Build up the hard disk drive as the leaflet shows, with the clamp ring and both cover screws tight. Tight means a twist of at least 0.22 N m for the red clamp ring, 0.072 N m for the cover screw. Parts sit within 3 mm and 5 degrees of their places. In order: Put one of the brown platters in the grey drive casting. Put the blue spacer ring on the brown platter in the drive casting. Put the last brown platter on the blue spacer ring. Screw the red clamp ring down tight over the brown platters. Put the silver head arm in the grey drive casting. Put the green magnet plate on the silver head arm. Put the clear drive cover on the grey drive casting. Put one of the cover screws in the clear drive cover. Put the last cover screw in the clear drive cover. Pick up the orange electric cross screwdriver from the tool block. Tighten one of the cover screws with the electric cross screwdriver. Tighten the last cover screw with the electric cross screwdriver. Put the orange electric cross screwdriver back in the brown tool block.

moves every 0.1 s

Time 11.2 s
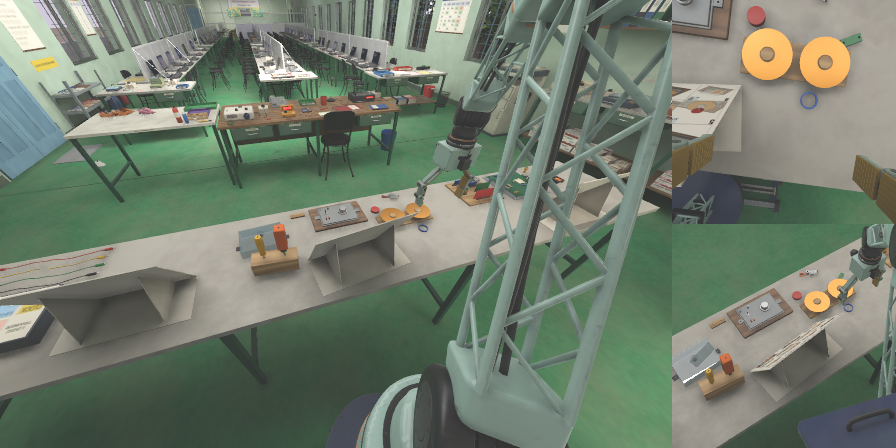C543 R600638434500600502596500529176e573475352

R500500500500500500472
R498503503500499500500
R495507507500498500500
R489516515500495500500
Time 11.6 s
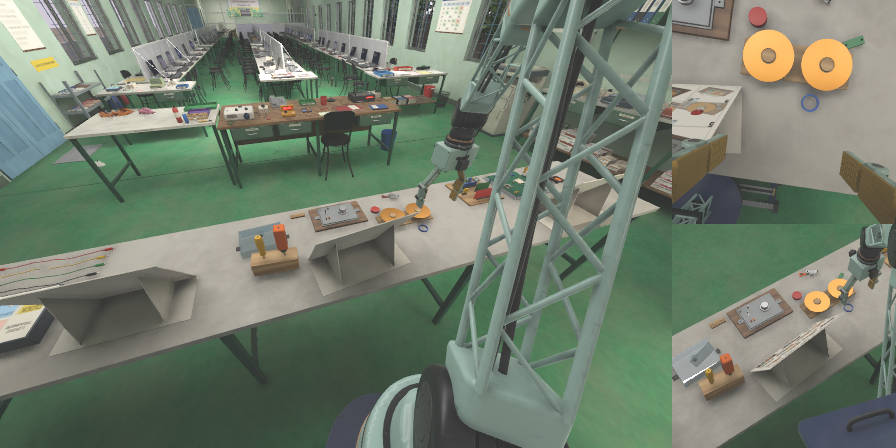C543 R599640436499600502595500531148e573476353

R483524524500492500500
R478531530500489500500
R475533532500487500500
R474533532501485500500
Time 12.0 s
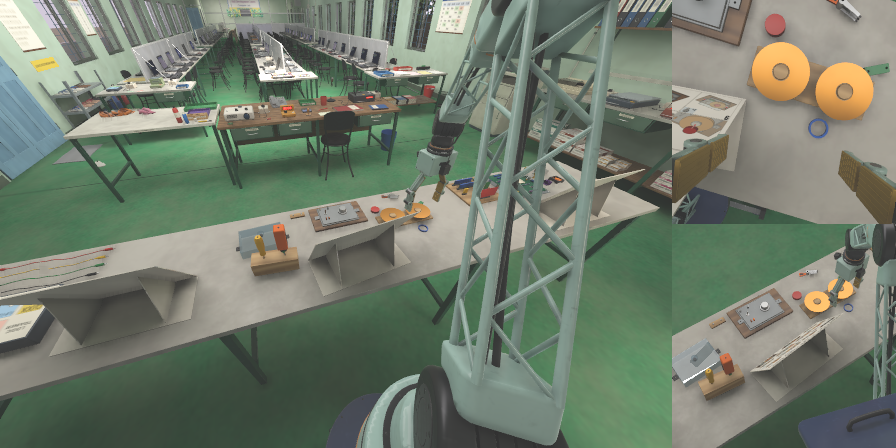C543 R590652448499600500588501547148e570486366

R474533533502484500500
R474533532502484500500
R474533532502484500500
R475534532502485500500
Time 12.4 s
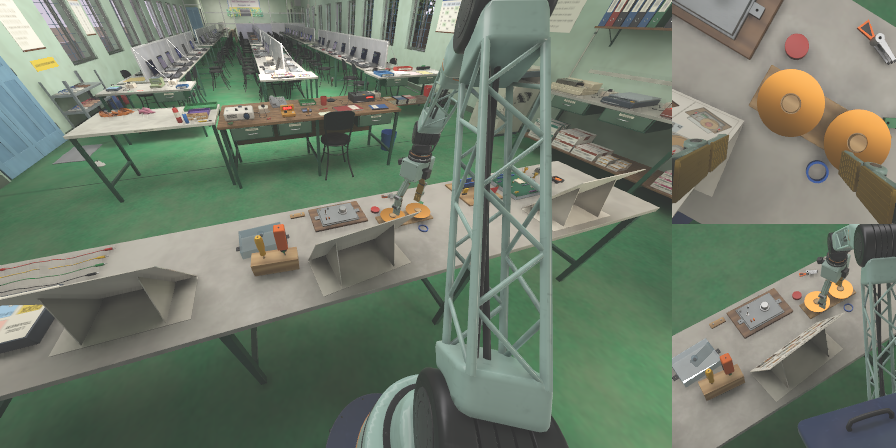C543 R580666461499600500575501566148e565499379

R477534531502486501500
R480531528502489501500
R484527523503492501500
R489520514503495500500
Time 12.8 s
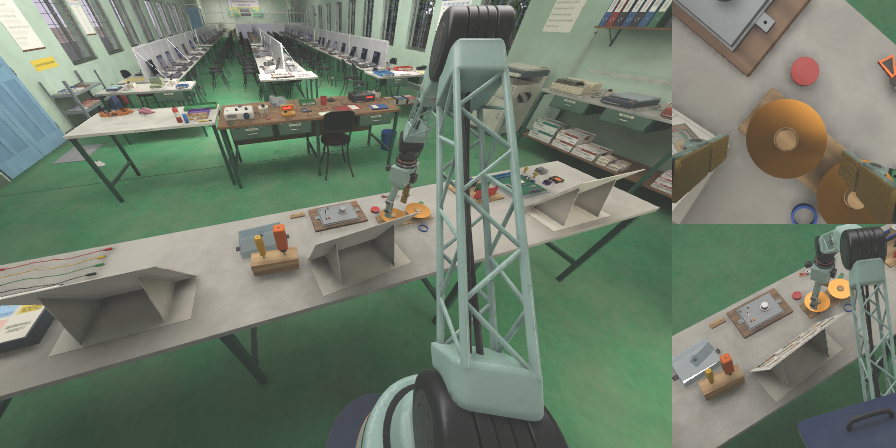C543 R572679472498600500565501576148e561512390

R495514507503497500500
R498509502
hold
hold
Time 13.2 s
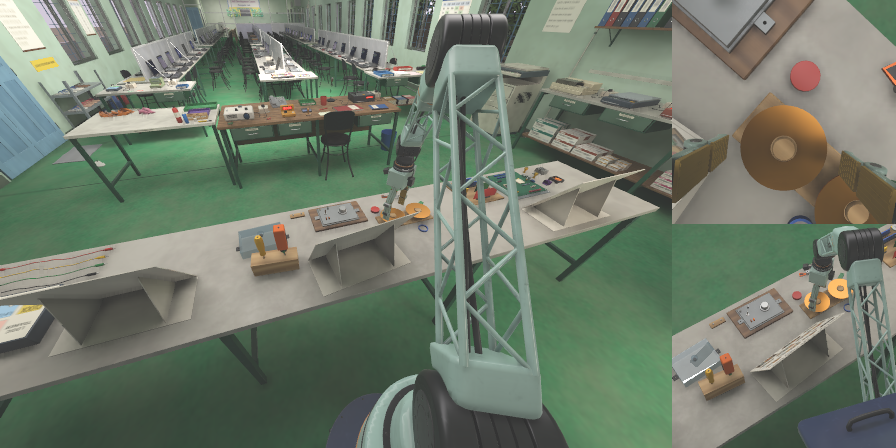C543 R571682473499600502563500577148e560515392

hold
hold
R500504500
R501509499
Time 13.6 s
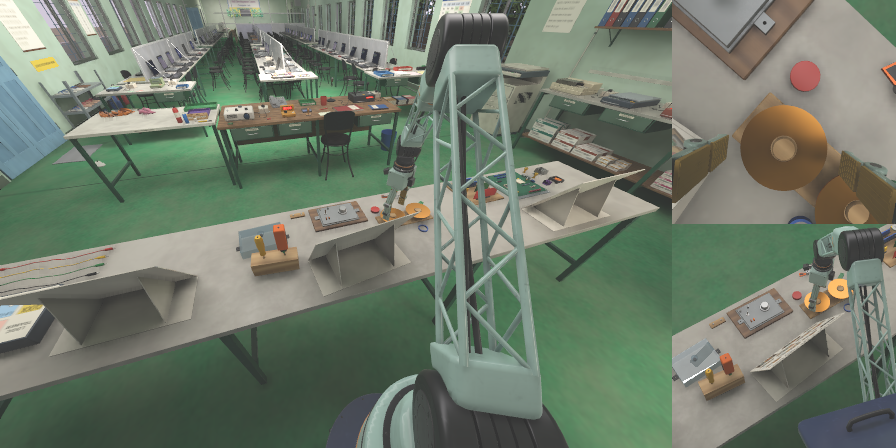C543 R571683473498600502563499577148e560514392

R501514500
R501515500
R500513501
R500509500
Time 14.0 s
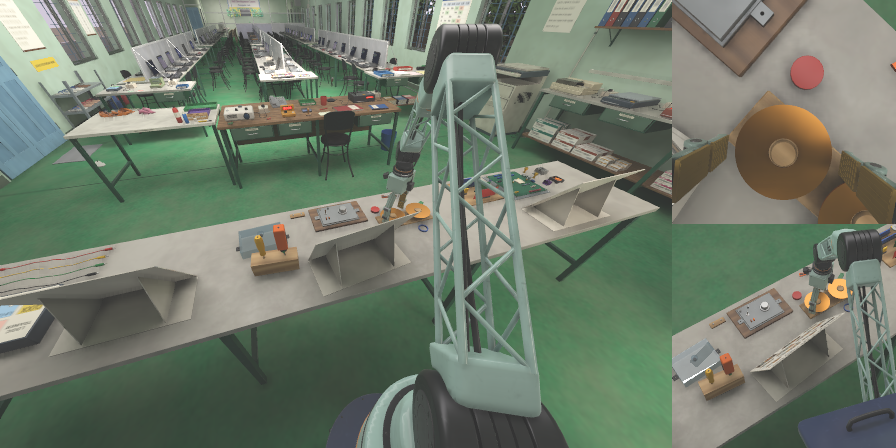C543 R572688473498600502563500577148e560518394

R500504500
R500501500
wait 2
R500500500500500500460
R500500500500500500460
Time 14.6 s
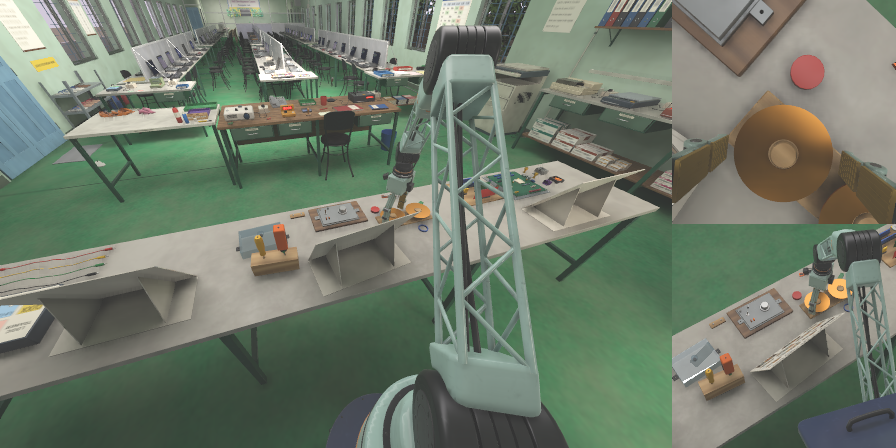C543 R572689473498600502563499577148e560519394

R500500500500500500460
R500500500500500500460
R500500500500500500460
R500500500500500500490
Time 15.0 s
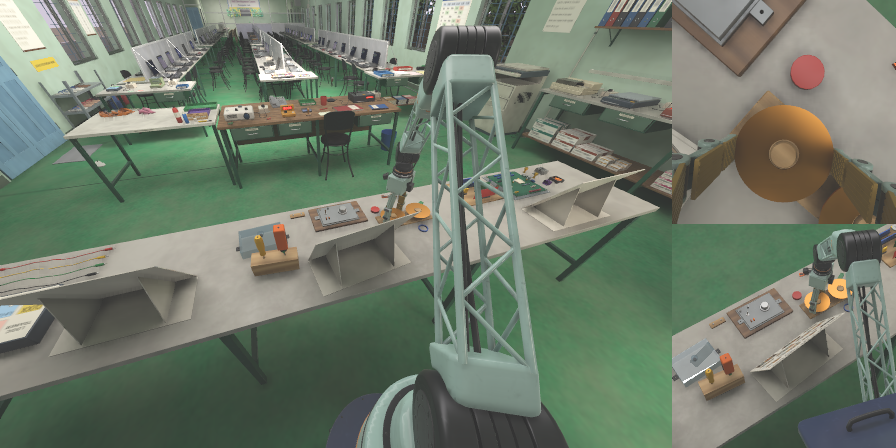C543 R572689473498600502563500577127e560519394

R500496500500500500490
R500489500500500500490
R495482501
R487478502500499500500
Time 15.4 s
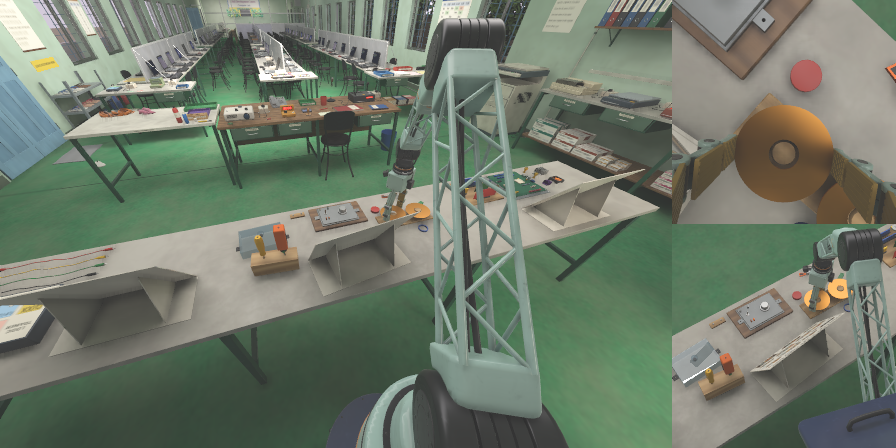C543 R570684473498600502563499577127e560516393

R475480505
R461485508499498500500
R451493511499497500500
R447498512499497500500
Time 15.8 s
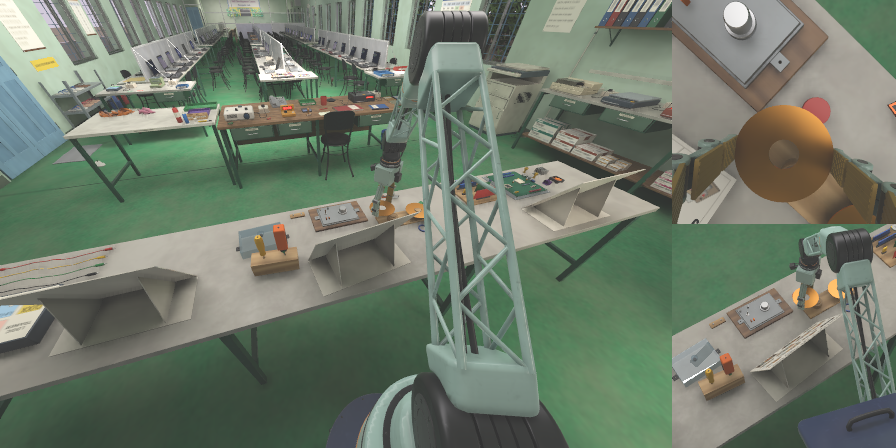C543 R554679477499600501561500579127e551514392

R446500511500497500500
R446501510501497501500
R445500509501497501500
R445498510501497501500
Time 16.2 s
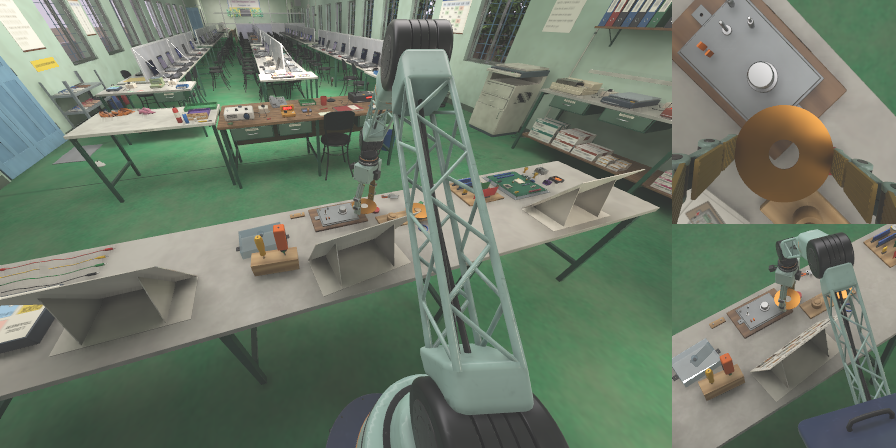C543 R531679481499600501558499582127e536517394

R446500510
R447501510500498501500
R453505509500498502500
R463508507501498502500
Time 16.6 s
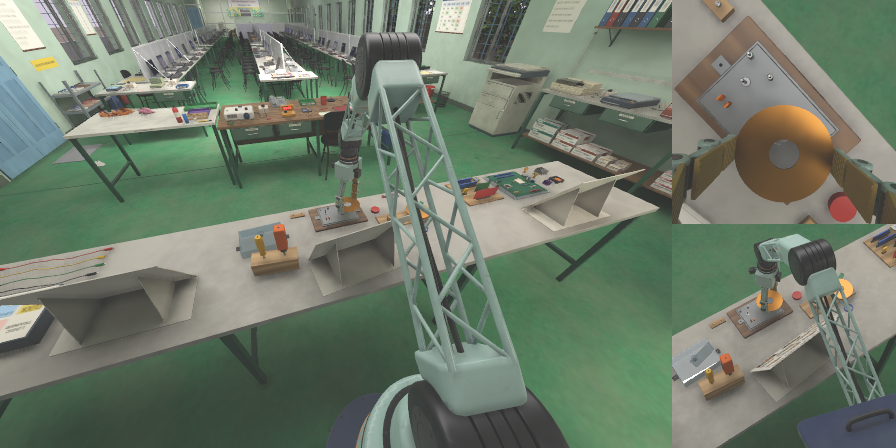C543 R510680485499600500555500583127e523521396

R477511505
R491512502
R499510501
hold
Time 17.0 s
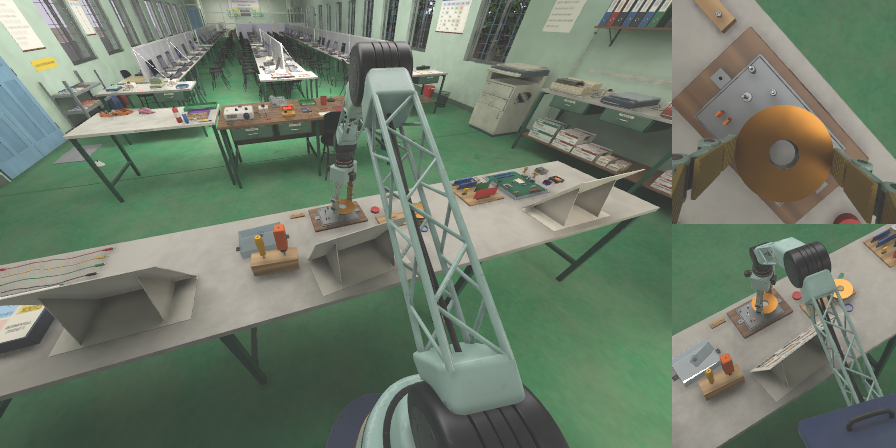C543 R506684487498600502555500584127e520525398

hold
hold
R500501499
R500503498
